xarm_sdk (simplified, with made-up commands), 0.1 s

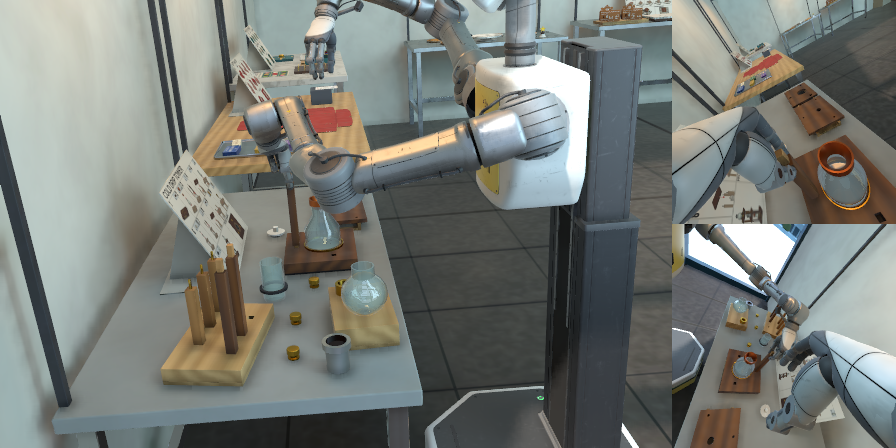R 463 -481 465, 0 0 -100, 45 89 0, 73, tips 11 6 134, 26 95 136, 7 95 136, -11 43 71. L 577 -263 218, -16 -6 -99, -6 100 -5, 5, tips 16 -35 134, 17 -65 135, 7 -49 68, -11 -47 60. Base. Camera 456 1425 727, 1 -94 -35, -100 2 -7
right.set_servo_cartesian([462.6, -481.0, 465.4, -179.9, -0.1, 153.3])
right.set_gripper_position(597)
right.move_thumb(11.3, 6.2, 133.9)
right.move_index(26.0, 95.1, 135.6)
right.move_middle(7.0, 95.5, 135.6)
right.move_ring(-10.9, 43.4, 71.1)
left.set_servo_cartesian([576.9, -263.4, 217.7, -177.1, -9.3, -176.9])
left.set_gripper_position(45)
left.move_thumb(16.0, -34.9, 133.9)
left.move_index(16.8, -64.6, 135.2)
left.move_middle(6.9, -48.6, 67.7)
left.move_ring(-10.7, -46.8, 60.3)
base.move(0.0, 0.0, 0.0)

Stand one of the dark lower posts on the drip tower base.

right.set_servo_cartesian([462.6, -481.2, 465.4, -179.9, 0.0, 153.3])
right.set_gripper_position(600)
right.move_thumb(11.4, 5.7, 133.9)
right.move_index(25.9, 95.2, 135.6)
right.move_middle(7.0, 95.6, 135.6)
right.move_ring(-11.0, 43.0, 71.1)
left.set_servo_cartesian([577.0, -264.1, 206.1, -177.4, -9.5, -175.2])
left.set_gripper_position(0)
left.move_thumb(18.0, -62.9, 123.0)
left.move_index(22.0, -38.3, 123.7)
left.move_middle(6.8, -48.1, 68.0)
left.move_ring(-10.7, -46.1, 60.7)
base.move(0.1, 0.0, 0.0)
